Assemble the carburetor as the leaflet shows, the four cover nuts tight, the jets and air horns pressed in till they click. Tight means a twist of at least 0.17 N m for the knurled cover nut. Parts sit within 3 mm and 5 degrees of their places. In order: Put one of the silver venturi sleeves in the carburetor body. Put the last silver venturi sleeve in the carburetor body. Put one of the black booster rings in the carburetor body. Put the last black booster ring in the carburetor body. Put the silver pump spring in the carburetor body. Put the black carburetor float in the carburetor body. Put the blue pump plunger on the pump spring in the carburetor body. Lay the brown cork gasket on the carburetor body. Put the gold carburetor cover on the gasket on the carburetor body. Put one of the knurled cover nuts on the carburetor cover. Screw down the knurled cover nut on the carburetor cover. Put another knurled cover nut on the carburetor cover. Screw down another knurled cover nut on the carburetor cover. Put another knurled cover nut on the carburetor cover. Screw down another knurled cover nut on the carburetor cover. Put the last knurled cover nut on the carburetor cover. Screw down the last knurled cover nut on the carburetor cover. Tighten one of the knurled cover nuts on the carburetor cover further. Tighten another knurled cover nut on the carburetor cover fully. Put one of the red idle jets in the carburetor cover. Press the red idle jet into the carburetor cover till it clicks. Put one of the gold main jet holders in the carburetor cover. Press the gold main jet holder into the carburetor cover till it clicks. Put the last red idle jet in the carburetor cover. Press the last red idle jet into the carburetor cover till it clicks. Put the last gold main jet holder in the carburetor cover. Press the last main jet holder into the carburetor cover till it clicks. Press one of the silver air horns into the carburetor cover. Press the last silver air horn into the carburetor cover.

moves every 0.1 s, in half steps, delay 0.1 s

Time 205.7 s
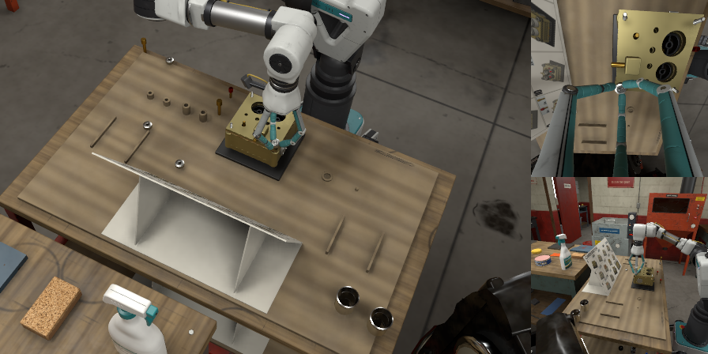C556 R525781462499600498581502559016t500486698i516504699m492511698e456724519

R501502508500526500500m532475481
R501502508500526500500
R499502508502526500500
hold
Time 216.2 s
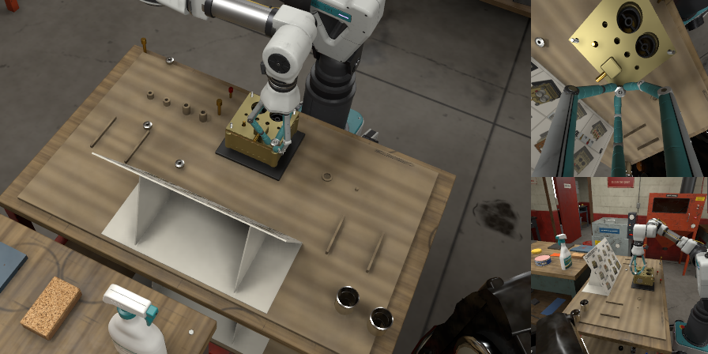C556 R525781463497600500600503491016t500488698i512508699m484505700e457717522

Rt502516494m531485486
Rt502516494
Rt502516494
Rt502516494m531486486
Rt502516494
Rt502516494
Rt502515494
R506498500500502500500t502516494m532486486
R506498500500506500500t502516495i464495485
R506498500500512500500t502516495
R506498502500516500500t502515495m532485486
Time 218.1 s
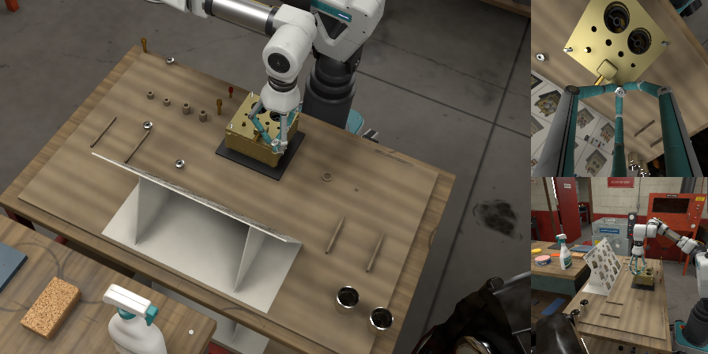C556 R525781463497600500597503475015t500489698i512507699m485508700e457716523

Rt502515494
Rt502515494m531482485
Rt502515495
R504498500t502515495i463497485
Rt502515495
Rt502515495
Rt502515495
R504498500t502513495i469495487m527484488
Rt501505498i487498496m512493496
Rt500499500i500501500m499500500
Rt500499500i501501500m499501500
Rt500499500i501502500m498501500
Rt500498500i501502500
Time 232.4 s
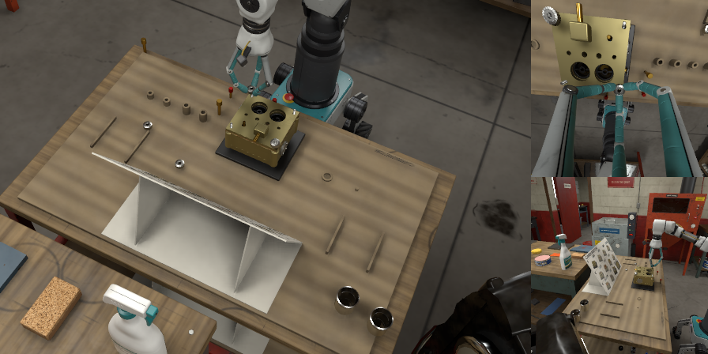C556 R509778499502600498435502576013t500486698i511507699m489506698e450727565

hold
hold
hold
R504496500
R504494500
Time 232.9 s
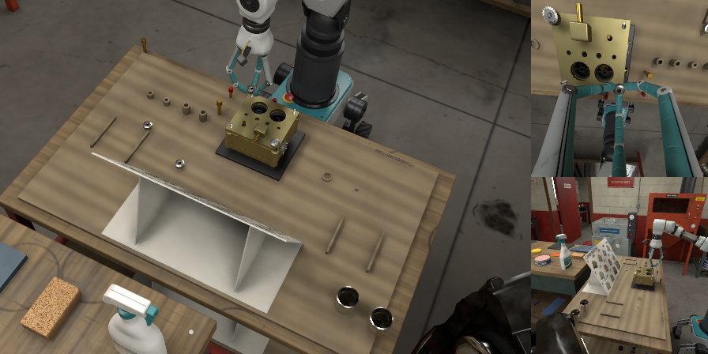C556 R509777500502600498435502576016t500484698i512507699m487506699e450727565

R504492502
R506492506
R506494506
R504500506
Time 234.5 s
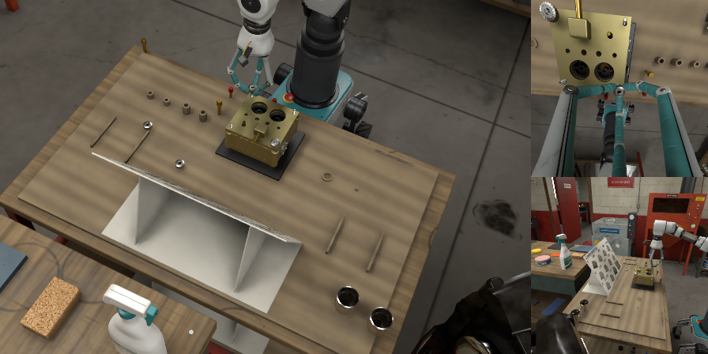C556 R510779500502600498435502576005t500490697i508504697m493504697e449728565

R504508500i487494495m510494496
Rt500508498i486493495m511493495
hold
Rt500505499i490495497m508496497
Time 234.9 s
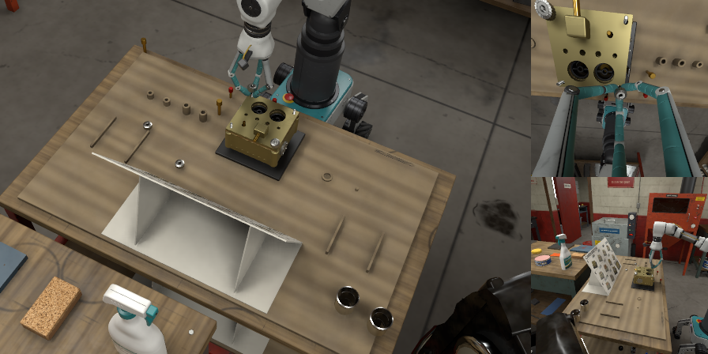C556 R510781500502600498435502576005t500491697i508505698m493503697e449729565

Ri492495497m507497498
Ri494496498
Rt500502500i498498499m503500500
hold
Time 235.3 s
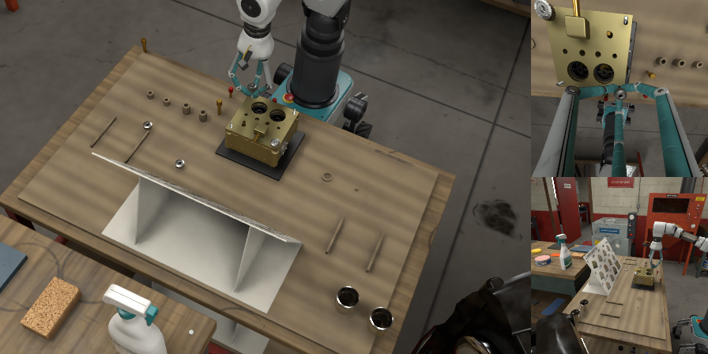C556 R510781500502600498435502576002t500491697i507504698m494502697e449729565

Ri497497499
Ri496497499m503499499
hold
Rt500503500
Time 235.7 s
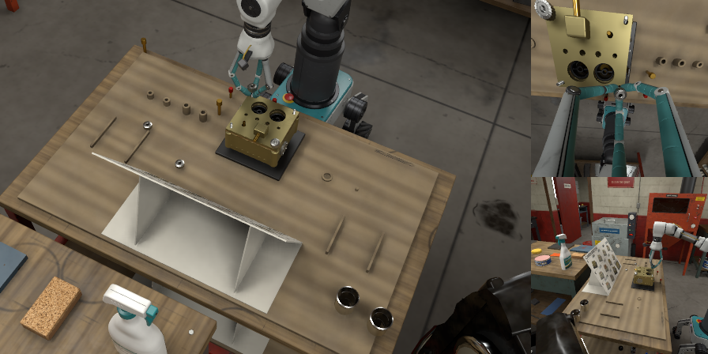C556 R510781500502600498435502576003t500491698i507504698m495502698e449729565

hold
Rt500501500i498499500m501500500
Rt500500499i501500500m499500500
Rt500499499
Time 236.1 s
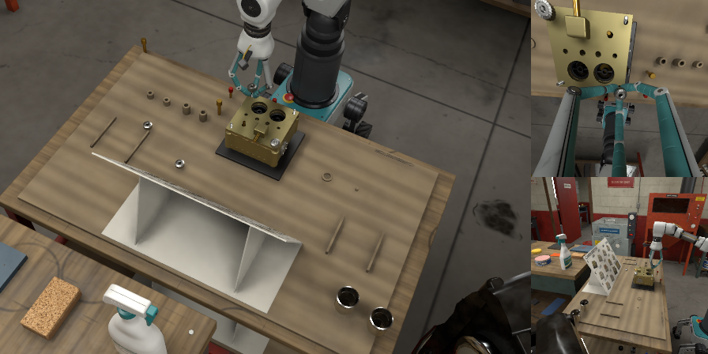C556 R510781500502600498435502576003t500491698i507504699m495502698e449729565

Rt500498500i502501500m498501500
Rt500497500i502501500m497502500
R502498502t500496500i503502500m496502500
Rt500490501i509505500m490506501
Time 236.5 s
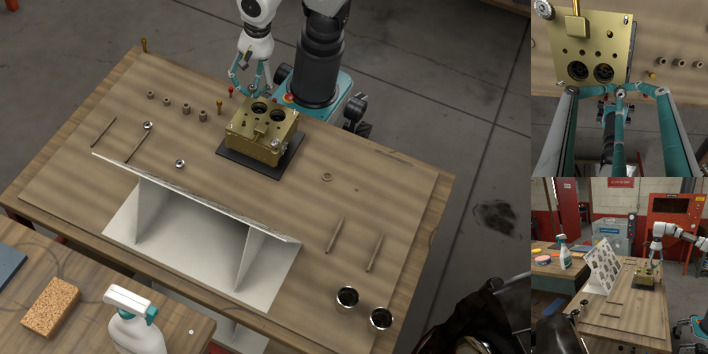C556 R510781500502600498435502576009t500488698i510506699m492504698e449729565

Rt500491501m490506501
Ri506504501m493505501
Rt500498501
Rm499501501
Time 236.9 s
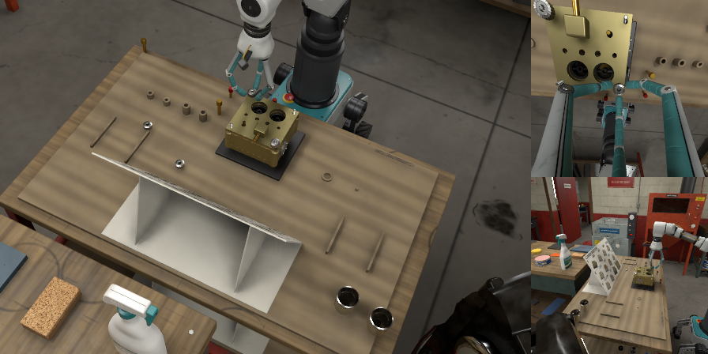C556 R510781500502600498435502576030t500478699i519511700m482510699e449729565

Ri501500500
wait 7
R502494498t500501500
R500492494t500503500i497499500m503499500
Rt500505500i496498500m505497500
Rt500505500i496498500m505497500
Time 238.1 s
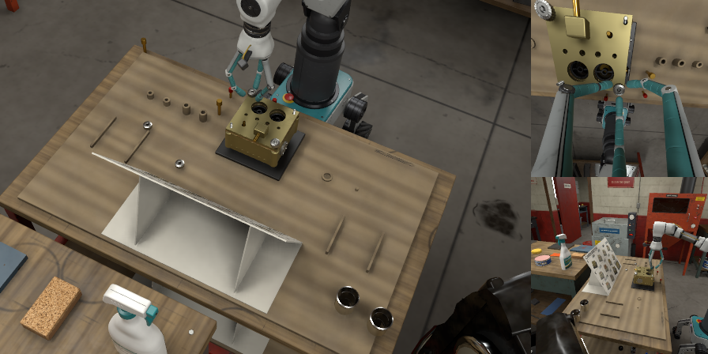C556 R510781500502600498435502576028t500480700i518510699m483510700e449729565

Rt500505500i496497500m504497500
Rt500502499i498499499m503499499
Rt500505498i494497498m508496497
Rt500506497i493496497m509495496
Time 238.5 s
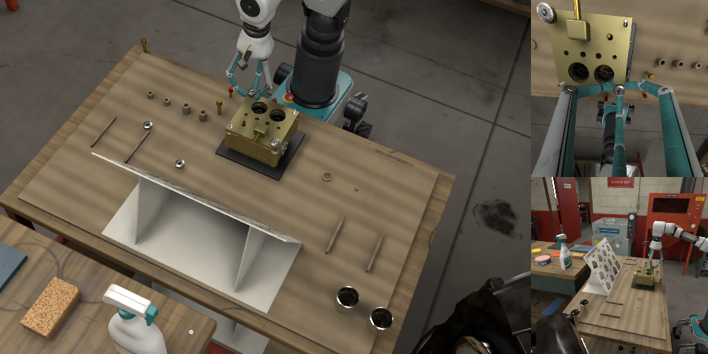C556 R510781499502600498435502576018t500484699i513508699m486508699e449729565

Rt500507497i493495497m510494496
Rt500507498
hold
Ri494496498
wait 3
R502496500500506500500
R502496502500548500500e500488504
R502498502500596500500
R502498504500634500500e499470514
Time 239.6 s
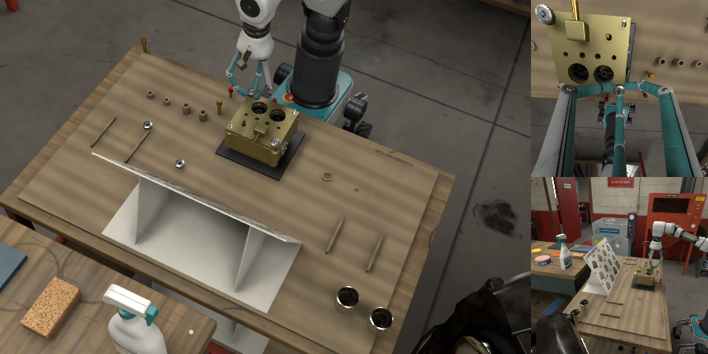C556 R510781500502600498445502583018t500484699i513507698m487508699e449727565

R502496504500652500500t500508498i491497497m509493496
R502496504500658500500t500507498i492498498m508493497e503460516
R502498504500660500500t500508497i491497497m509492496
R504496504500660500500t500510497i490496497m511492496e509458513
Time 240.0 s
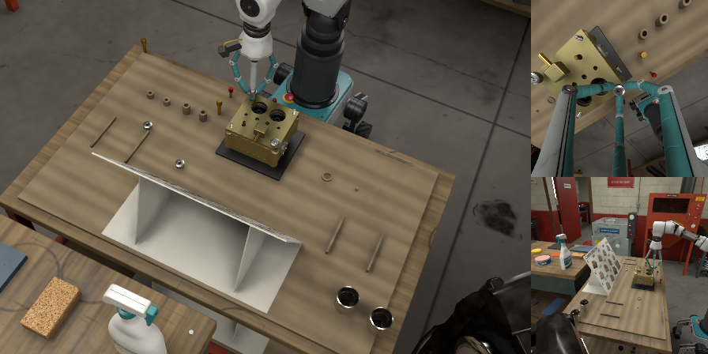C556 R510781500500600498522502597018t500484699i513507698m487507699e450721568

R504496504500660500500t500510497i489495496m513491495e511454515
R504496504500662500500i490495497m513492495
R504496504500662500500e513454513
R504496502500662500500
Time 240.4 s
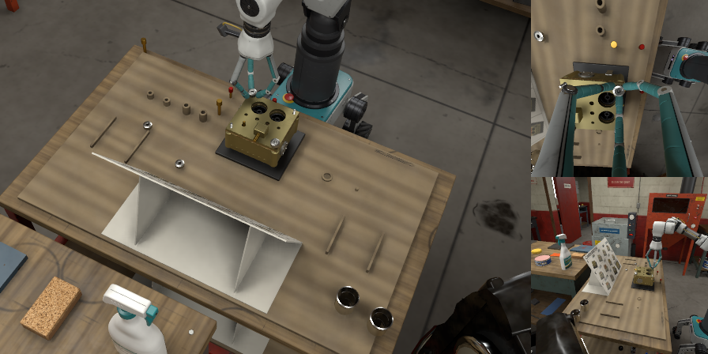C556 R511781501498600498589502545017t500484699i512507698m486507699e452714570

R506496502500660500500e521452513
R506496502500660500500
R506496502500662500500e525450514
R506496502500662500500e529448514
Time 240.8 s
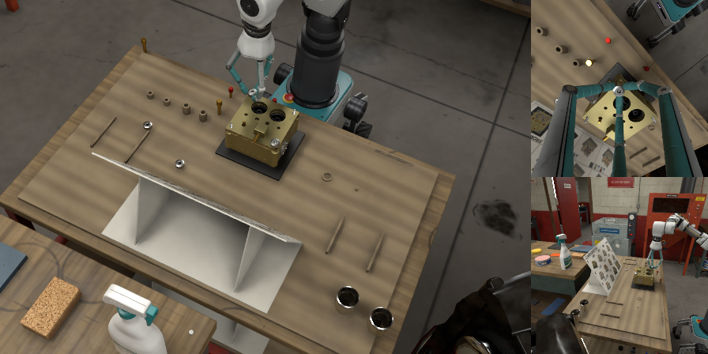C556 R512781500498600500592502460017t500484699i512507699m486508699e455706572

R506496502500662500500i490495496m513490494
R504496502500660500500e535448514
R504496500500660500500e539446515
R504496500500662500500
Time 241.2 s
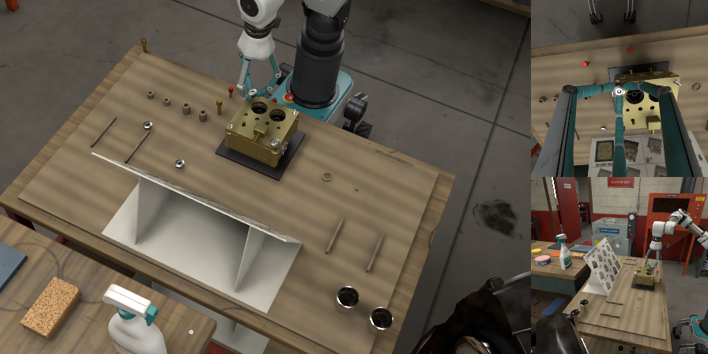C556 R512781499499600502528502404017t500485699i512508699m486508699e460697575

R504496500500662500500e547446515
R502498500500662500500
R502498500500662500500e531468508
R502496500500662500500e512488503
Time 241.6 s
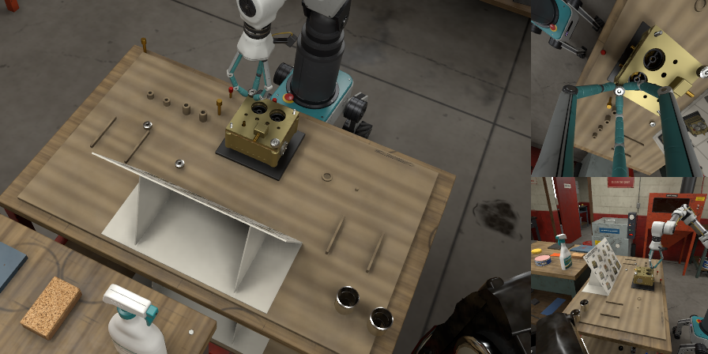C556 R511781498501600503443503418017t500485699i512508699m486508699e467689578

R502496500500660500500e502498500
R502498500500660502500e508494501
R502496502500652502500t500507498i492495497m510493496
R502496502500614502500t500502499i497499499m503498499
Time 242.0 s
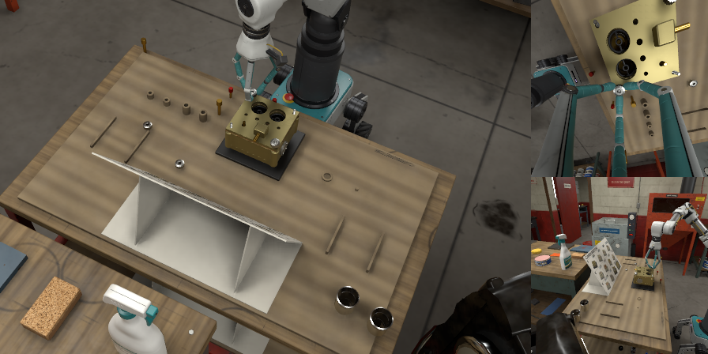C556 R510781498503600501400503491017t500485699i513507699m487508699e469687578

R502496502500560500500t500499500i500501500m499500500
R502498500498482500500t500499500i501501500m498500500
R502498500500418500500t500498500i501501500m498500500e465534488
R502500500500376500500t500498500i502501500m498501500
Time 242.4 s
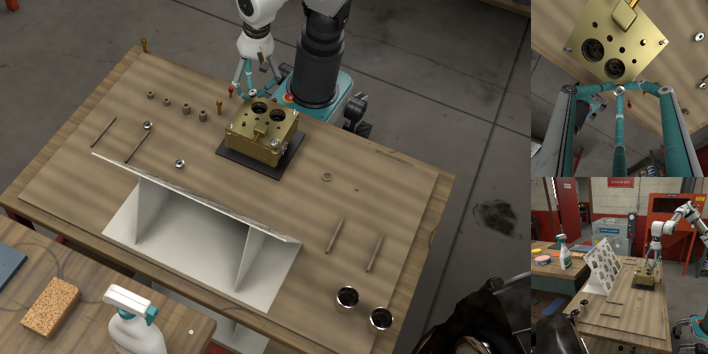C556 R510781499503600500402502517021t500483699i514509699m485509699e469687578

R504500500500356500500e451556479
R504500502500350500500i502501500
R502498502500348500500t500499500m499501500e455558483
R502498502500348500500t500498500i502501500
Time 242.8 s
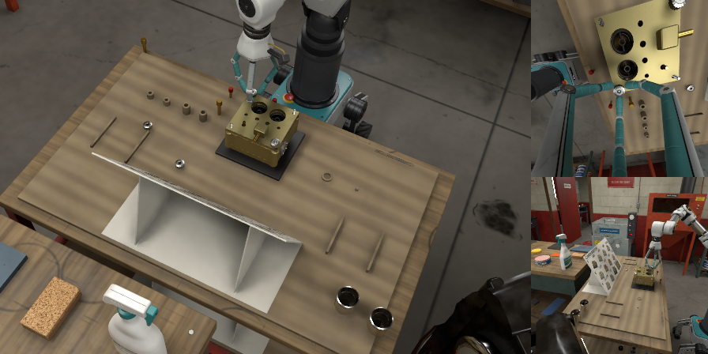C556 R511781498502600502417503444025t500481699i516510699m483510699e461696575

R500498500500348500500e465554482
R502498502500346500500
R502496502500346500500
R502498502500346500500e471556484
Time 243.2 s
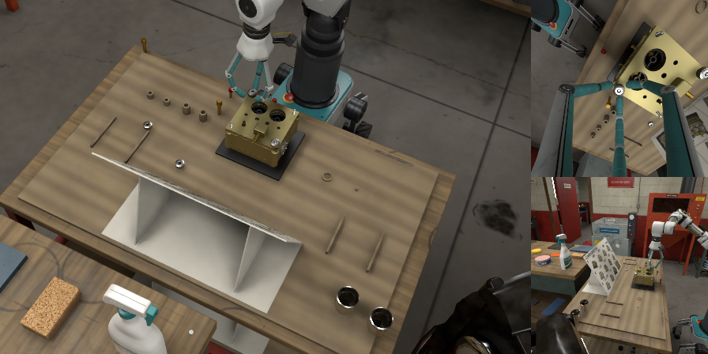C556 R511781499500600502486502401028t500479699i518510699m482510699e456704573

R502498502500348500500
R502498502500346500500e479546483
R504496502500346500500
R504498500500346500500
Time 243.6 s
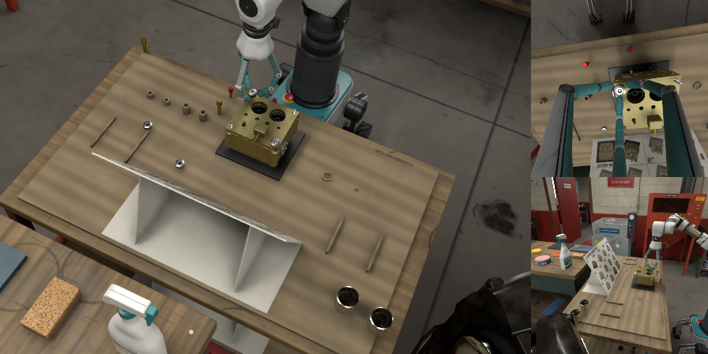C556 R512781500498600501564502423028t500479699i518510699m482510699e453712571

R502498500500348500500e487548483
R504498502500348500500
R504498502500348500500e491544485
R504498502500346500500
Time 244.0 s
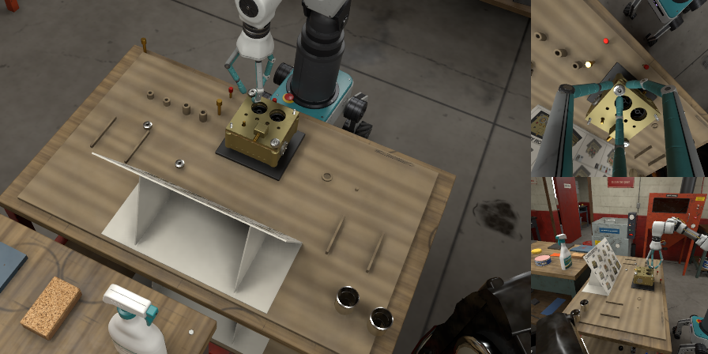C556 R511781500498600500600502496028t500479699i518510699m482510699e451719568

R502498500500346500500e493540486
R502498500498346500500
R502498500498346500500
R504498502498346500500e497534488
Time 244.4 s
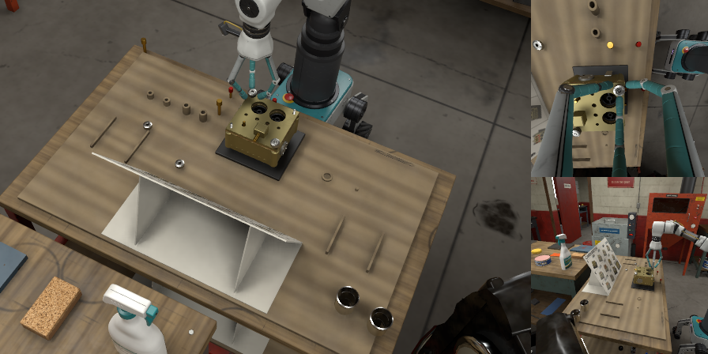C556 R511781500500600498570502572028t500479699i518510699m482510699e450725566

R504498502500346502500e502506496
R504498502500346502500
R504498502500346500500e498516496
R502500500500348500500
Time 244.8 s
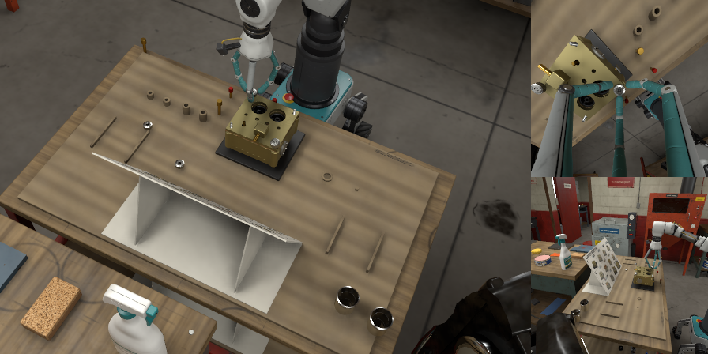C556 R510780500501600498493502600028t500479699i518510699m482510699e450727565

R502498500500354500500t500501500i498499500m502498500e497528492
R502498502500392500500t500503500i496498500m504497500
hold
R502498500500474500500t500503500i497498500m504498500
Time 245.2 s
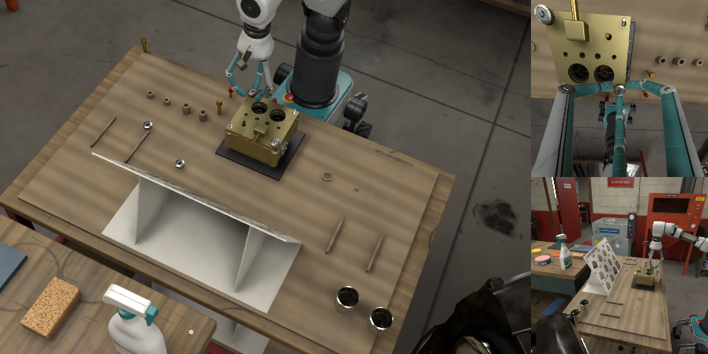C556 R510781499502600499429502570023t500481699i515509699m485508699e450731564

Rt500503501i497498500
Rt500503501i501500500m501500500
Rt500501500i497498499m505498499
Rt500505497i491494496m510495496
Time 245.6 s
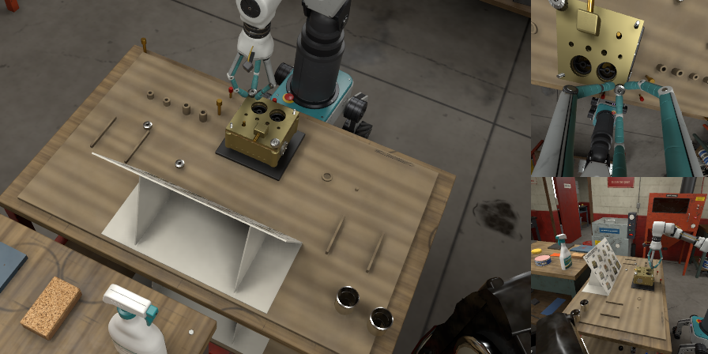C556 R510781499502600499424502565018t500484699i514508699m487507699e450731564

Rt500509496i486491495m515492494
R502498500500508500500t500507497i489493496m513493495
R502498500500550500500t500507498i489494496
R502498500500598500500m513493495
R504498500500636500500i488494496m513492495e499476510
R504498500500654500500t500508498
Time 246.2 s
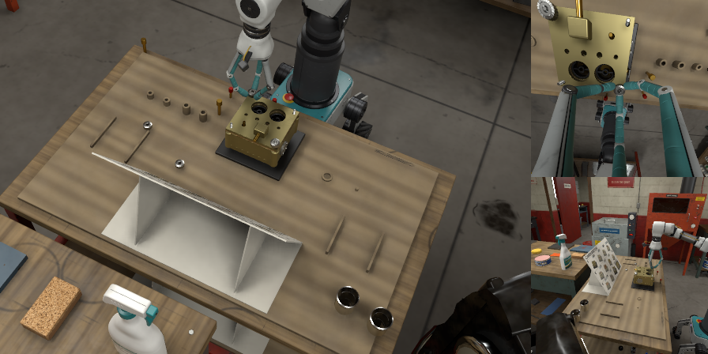C556 R510781500502600499447502585017t500484698i513508699m487508699e450729564

R502498500500662502500t500508497i487494495m514491494e505460512
R502498500500664502500
R502498500500664502500m513491495e503460516
R502498500500664500500
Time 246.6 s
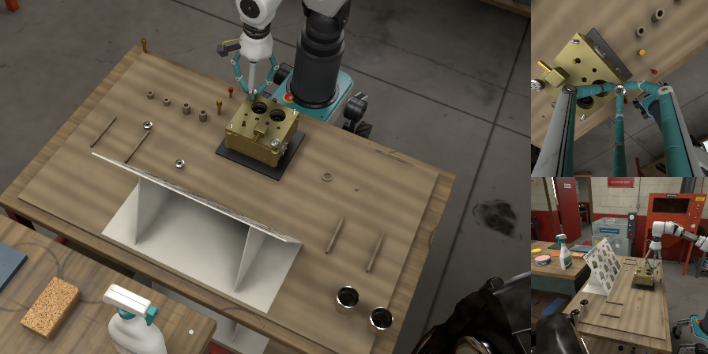C556 R510781500500600498531502595017t500485698i514508699m488507699e450723566

R502498500500664500500e507458516
R502498502500666500500
R502498502500666502500e513452515
R500498502500666502500
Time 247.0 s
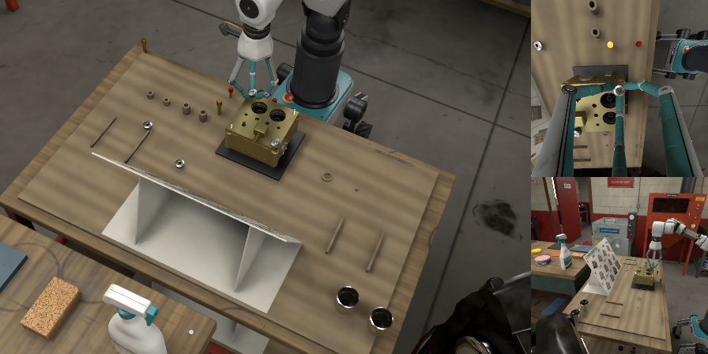C556 R511781500498600499594502535017t500485698i513508699m488507699e451716569

R500498502500664502500e515452517
R500498502500664500500
R502498502500664500500e517452519
R502498504500666500500
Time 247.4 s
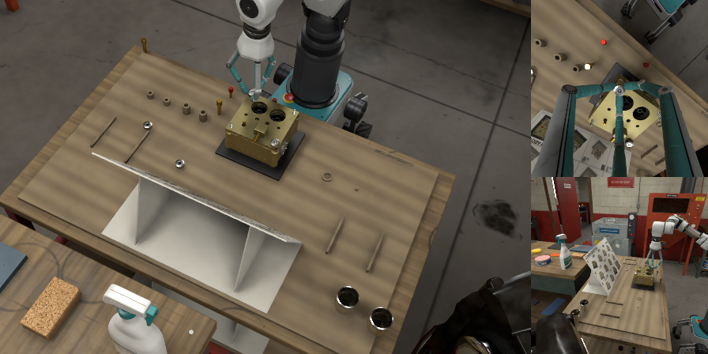C556 R512781500498600501586502448017t500485698i513508699m487507699e454708572

R502498504500666500500e525446520
R502498504500666500500
R502498504500664500500e535444518
R502498504500664500500
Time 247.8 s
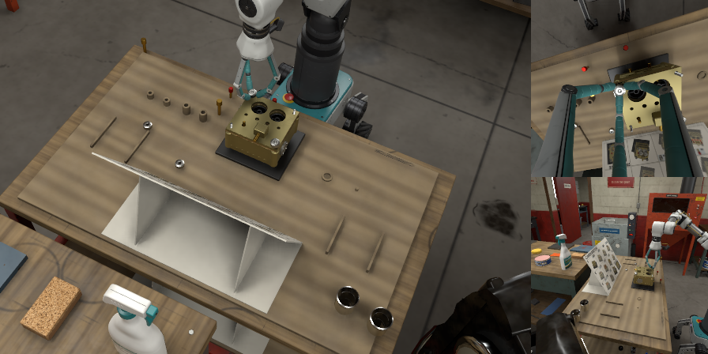C556 R511781499499600502512502401017t500485698i513508699m487507699e459699575

R504498502500664500500t500507498i486494495e545444515
R504498502500666500500
R504498502500666500500
R504498502500666500500e539464507
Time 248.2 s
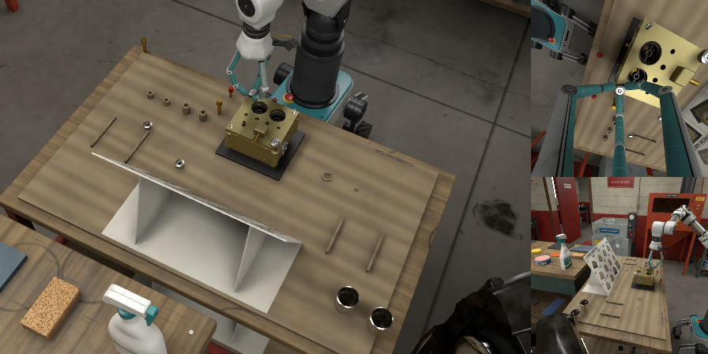C556 R511781499502600502430503428017t500485698i513508699m488507699e466690578

R504498502500664500500e522480503
R504498500500656500500t500506499i489495497m510493496
R504498500500616500500t500502500i496498499m503498499
R504498502500560500500t500500499i501500500m500501500
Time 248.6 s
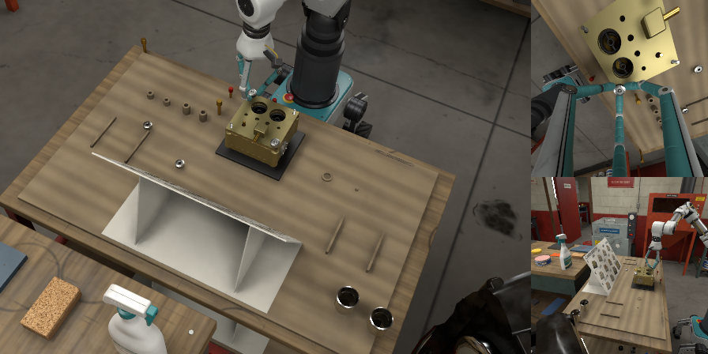C556 R510781499503600500400503508018t500484698i514508699m487507699e470686579

R504498502500482500500t500499500i501501500m499501500
R502498502500418500500t500498500i501501500m498500500
R502498502500376500500t500498500
R502498500500358500500t500499500e449558481
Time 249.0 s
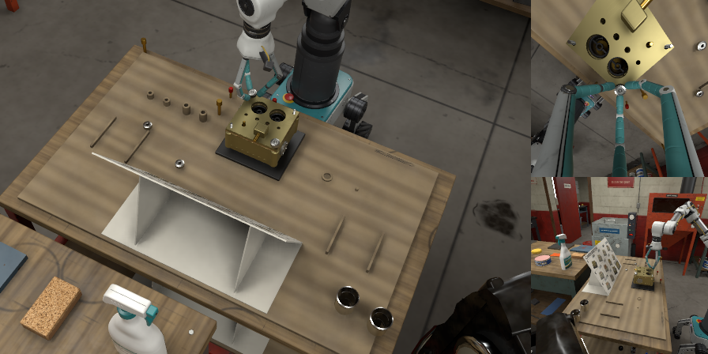C556 R510781499503600501400503499022t500483698i516510699m486509699e466690578

R502498500500350500500t500501500i500500499
R504498500500348500500e459556483
R502498500500348500500
R502498502500348500500m500501500
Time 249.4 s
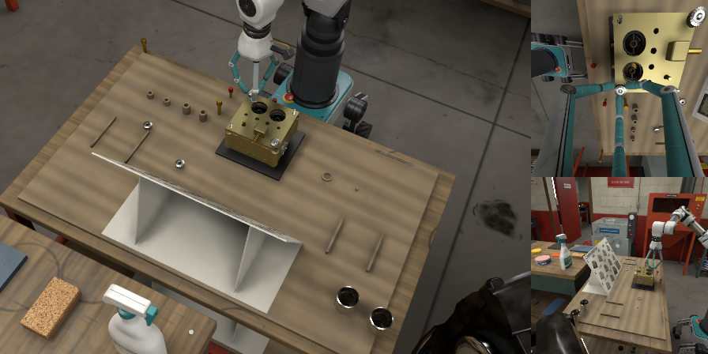C556 R511781499502600502432503427022t500483698i516510698m484509700e459698575

R502498500500348500500e469556480
R502498500500348500500
R502498500500346500500e475550486
R504498500500346500500t500498501i501500501m498501500
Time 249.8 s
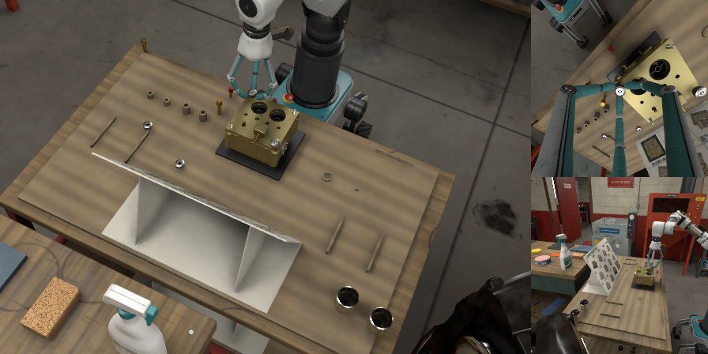C556 R512781499500600503508503400023t500483698i516510698m484509700e455707572

R502498500500346500500
R502498500500348500500e481552483
R502498502500348500500t500498500i501500500
R502498502498348500500e485546487
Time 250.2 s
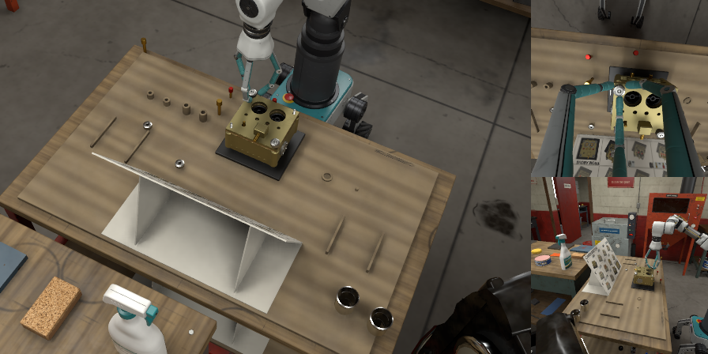C556 R512781500498600501579502439026t500481699i517510699m482510700e452714570

R502498502500346500500
R502498500500346500500e491540487
R502498500500346500500
R504498500500348500500
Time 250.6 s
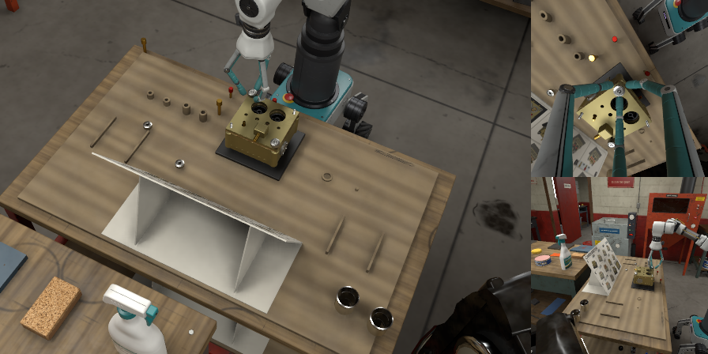C556 R511781500498600499598502518028t500480699i518510699m482510700e450721567

R504500502500348500500e493544486
R504498502498348500500
R504498502498346500500t500499501e495528492
R504498502500346500500e498510498
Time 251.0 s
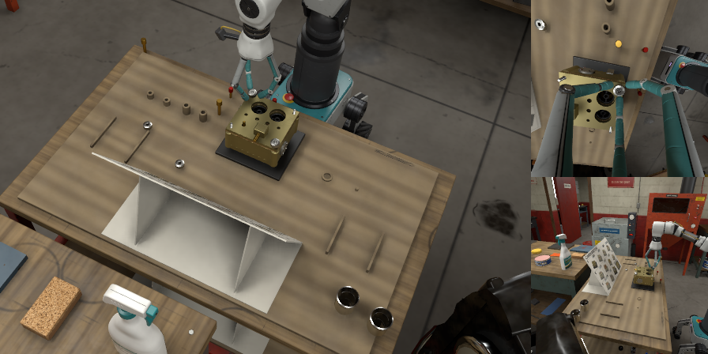C556 R511781500500600498553502585028t500480699i518510699m482510700e449727565

R502498500500346502500e500506498
R502496500500348500500
R502496502500348500500e497528492
R502498500500354500500t500504500i498499501m503498500
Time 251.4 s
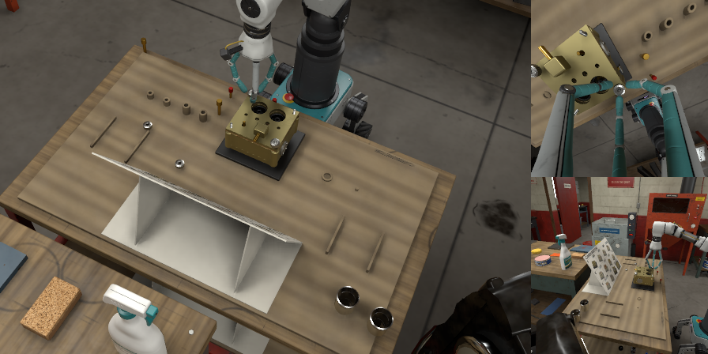C556 R510781500501600498472502596028t500479700i518510699m482510700e450729565

R504498502500392500500t500506500i496498501m505497500
R504498500498436500500t500506500i496498500
Rt500503499i497498499m502498499
Rt500506497i492495497m507496497
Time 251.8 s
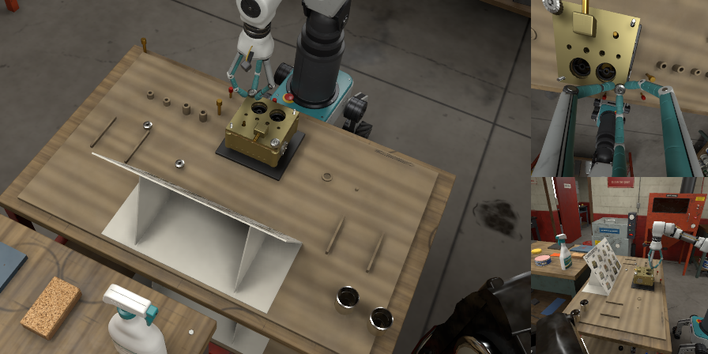C556 R510781499502600499425502566020t500484700i515509700m486508700e449732564

Rt500508497i491494496m510495496
Ri491494497m510495497
Rt500508498m511495497
Ri491494497
R504498502500508500500i490493496m511495496
R502498502500550500500e500486504
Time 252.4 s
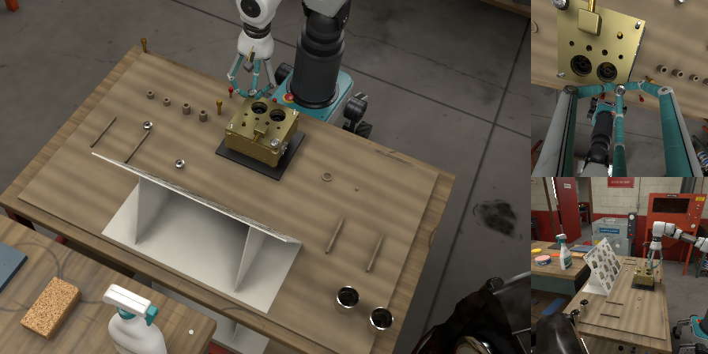C556 R510781499502600499424503565018t500485699i514509699m487507699e449732564

R502498502500598500500t500508497m511494495
R502498502500636500500t500509497i489493496m511493496e501470510
R502498500500656500500i488495496
R502498500500662500500i487495495e501464514
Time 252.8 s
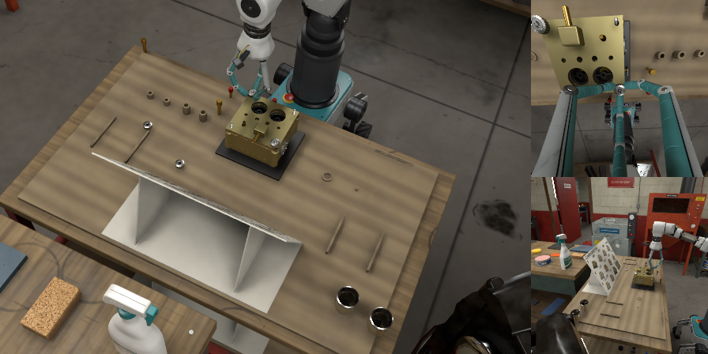C556 R510781500502600498465503594017t500485699i514507699m488508699e449728565

R502498502500664500500t500511497i486494495m512492495
R502498502500664500500e505456516
R502498502500666500500
R502498502500666500500e509458513
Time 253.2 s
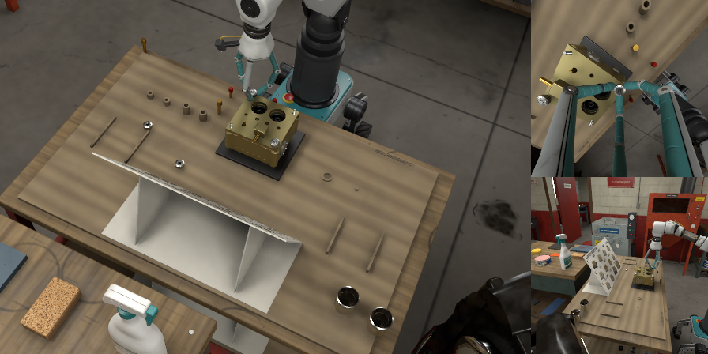C556 R511781500499600497551502586017t500485699i514508699m488507699e450721567

R502498502500666500500
R502500502500664500500e509458515
R502500502500664500500
R502500502500664500500
